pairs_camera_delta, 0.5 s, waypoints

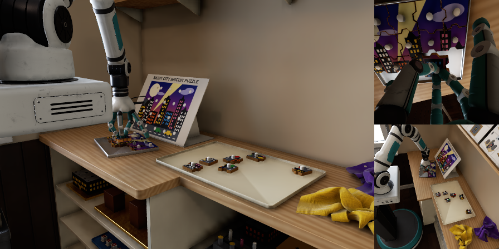R -248 37 1169, 1 97 22, -53 19 -83, 7, tips 0 -12 145, 94 -31 144, 7 9 146, -7 9 146, -95 -31 143. Base. Camera 371, 0 -97 -23

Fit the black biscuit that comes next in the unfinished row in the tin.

position x=-7 y=+21 z=+8 rotation rx=+0.4 ry=-4.5 rz=-0.5 grip=-7 thumb thumb_x=+0 thumb_y=+9 thumb_z=-5 index index_x=+0 index_y=+0 index_z=+0 middle middle_x=-6 middle_y=-7 middle_z=-5 ring ring_x=+6 ring_y=-8 ring_z=-5 little little_x=+0 little_y=+0 little_z=+0 | base forward=+0 left=+0 turn_left=+0.0
